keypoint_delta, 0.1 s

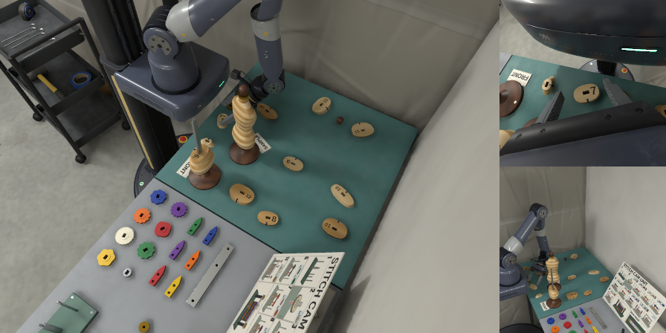R -80 935 797, -71 71 1, 1 0 100, 78. Base. Camera 986, 1 85 53, 100 -1 0

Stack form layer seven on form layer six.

R495515501 B500500500
